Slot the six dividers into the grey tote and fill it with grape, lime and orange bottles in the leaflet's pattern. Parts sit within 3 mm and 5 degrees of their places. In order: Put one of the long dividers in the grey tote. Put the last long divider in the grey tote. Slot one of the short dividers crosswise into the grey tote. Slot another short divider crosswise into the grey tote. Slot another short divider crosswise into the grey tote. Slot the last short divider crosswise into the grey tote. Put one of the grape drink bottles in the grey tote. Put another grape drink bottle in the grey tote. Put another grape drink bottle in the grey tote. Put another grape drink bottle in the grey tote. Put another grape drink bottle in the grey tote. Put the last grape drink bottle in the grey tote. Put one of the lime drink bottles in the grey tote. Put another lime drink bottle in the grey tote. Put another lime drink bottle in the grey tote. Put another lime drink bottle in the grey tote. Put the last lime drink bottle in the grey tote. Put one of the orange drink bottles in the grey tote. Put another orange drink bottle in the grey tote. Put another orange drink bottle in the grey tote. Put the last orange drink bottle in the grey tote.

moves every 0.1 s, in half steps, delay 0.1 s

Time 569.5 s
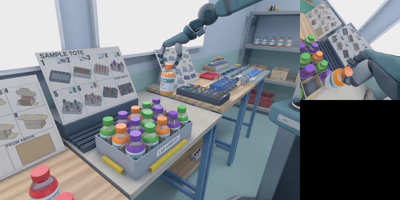C522 R521539439490599503404490526028t515523625i521566626m504566625e636461411

R504520440500488500500
R502530461
R502536479498496501500
R501536489
R501534496
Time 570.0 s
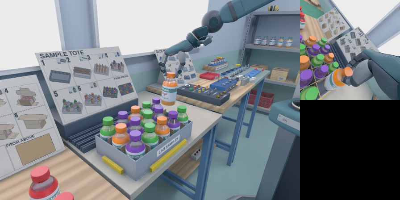C522 R522546430490599502403490520028t515523625i521566626m504566625e636460410

R499530498
R500528500
R500520500
R500512500500500500500
R502506499
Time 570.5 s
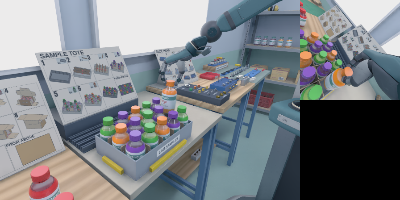C522 R522554430490599502403490520028t515523625i521566626m504566625e632461411

hold
hold
hold
hold
R503502501
R503506501
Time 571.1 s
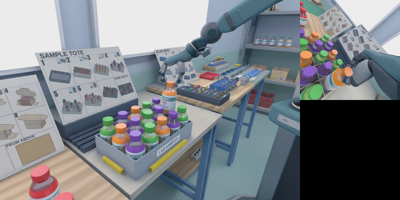C522 R522554430490599502403490520028t515523625i521566626m504566625e632461411

R503510501
R503510501
R502510499
R500508500t501523494
R500508500
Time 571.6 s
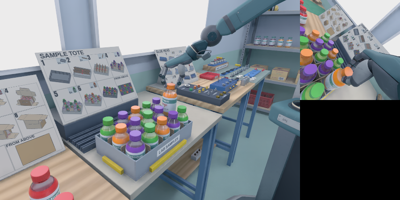C522 R523557430490599502403490520028t515523625i521566626m504566625e630462411

R500510500
R500510500
R500510500
R500508500
R500508500
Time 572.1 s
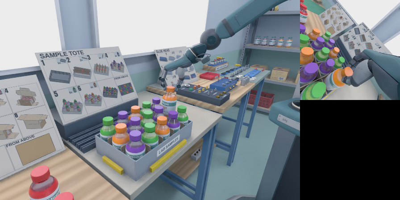C522 R523560430490599502403490520028t514524625i521566626m503567625e629462412

R502510499
R502510499
R500508500
R500508500
R500510500
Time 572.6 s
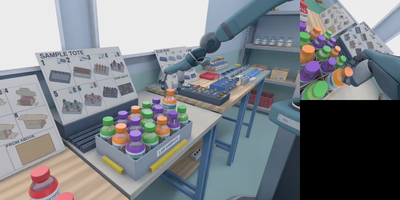C522 R523563430490599502403490520028t514524625i521566626m503567625e627463412

R500510500
R500508500
R500508500
R500508500
R500510500
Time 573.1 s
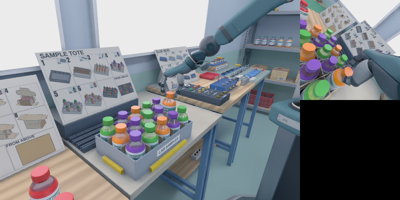C522 R523566430490599502403490520028t514524625i521566626m503567625e625463412

R500510500t503523494
R500510500
R500508500
R500508500
R500508500
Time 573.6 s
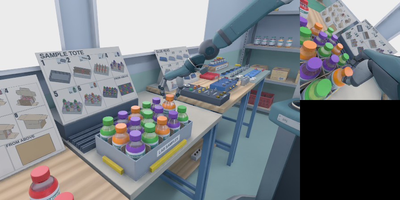C522 R522569430490599502403490520028t514524625i521566626m503567625e623464413

R502510499
R502510499
R500510500
R500508500
R500508500
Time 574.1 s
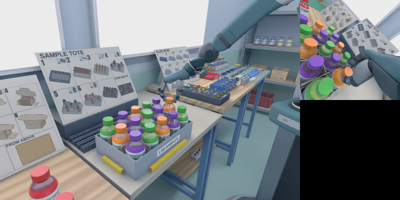C522 R522572430490599502403490520028t514524625i521566626m503567625e621465413

R500510500
R500510500
R500508500
R500506500
R500506500
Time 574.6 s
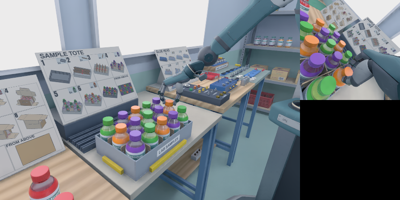C522 R522576430490599502403490520028t514524625i521566626m503567625e619466414

R500504500
R500504500
R503504501
R503504501
R500506500
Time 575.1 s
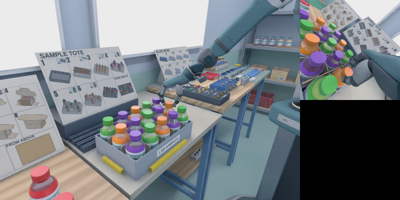C522 R522577430490599502403490520028t514524625i521567626m503567625e618466414

R500498500
hold
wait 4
R500500500t502514497i500491498m500496499
Rt500502500i500498500m500499500
Rt500498500i500502500m500502500
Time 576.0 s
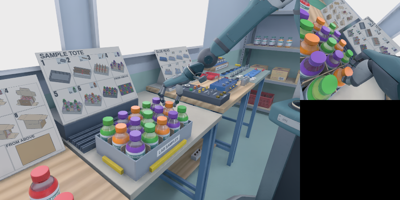C522 R522577430490599502403490520028t515523625i521567626m503567625e618466414

Rt500497500i500504500m500504500
Rt500493499i500509499m500508499
Rt500490499i500513499m500511499
Rt500494500i500511499m501508500
Ri500504500
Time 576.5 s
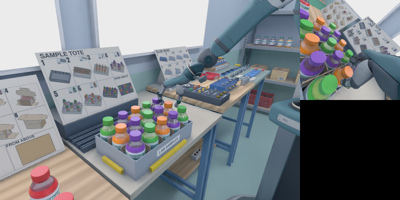C522 R522577430490599502403490520051t514513624i521581625m504578625e618466414

Rt501501500i500499500
Ri500497500
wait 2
R500496500
R500490500
R502480499
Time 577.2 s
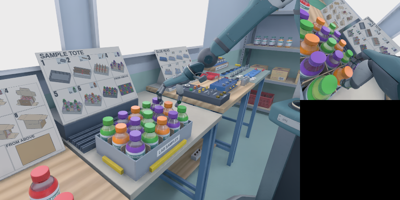C522 R522576430490599502403490520050t515514624i521579625m504579625e619466414

R502470499
R500458500
R498448501
R500442500
R503438501
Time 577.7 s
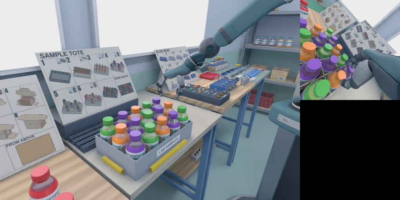C522 R522566430490599502403490520050t515514624i521579625m504579625e625464412

R502438508499502498500
R504440513499504496500
R506442519499504496500
R508444527498506494500
R510446532498506492500
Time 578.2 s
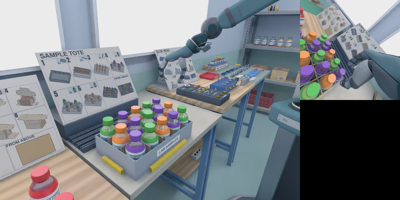C522 R524548434493600502403493524050t515514624i521579625m504579625e635461411

R511448534498508492500
R511450534498508492500
R510454532498506494500
R508466525499504496500
R505478515499502496500
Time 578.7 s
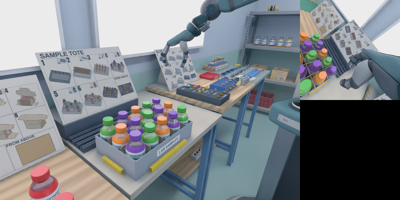C522 R527536442498600500404498530050t515514624i521579625m504579625e637460411

R502490508
R501498504
R501500502500500500500
hold
hold
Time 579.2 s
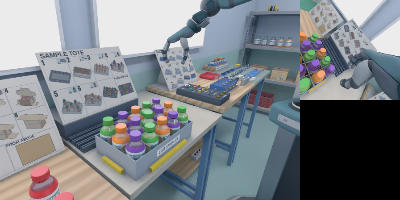C522 R527534443500600500405500530050t515514624i521579625m504579625e638460411

hold
hold
hold
hold
hold
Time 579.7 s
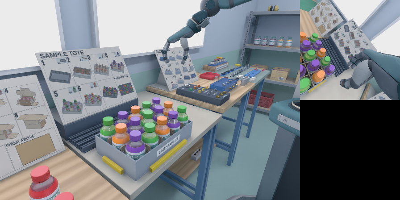C522 R527534443500600500405500530050t515514624i521579625m504579625e638460411

done
